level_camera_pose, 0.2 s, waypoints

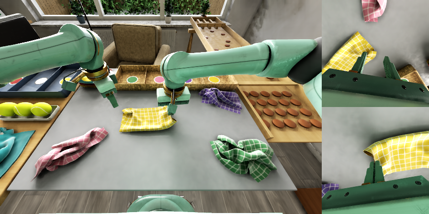R 42 373 269, 0 100 0, -99 0 -11, 2. L -198 324 291, 0 100 0, -62 -1 78, 46. Base. Head 0 52. Camera 1206, 0 78 62, 100 0 0
R511593317500600500401500489002 L451581323500600500438499578046 B500500500 E500500

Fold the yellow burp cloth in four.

R507587317500600500401500485000
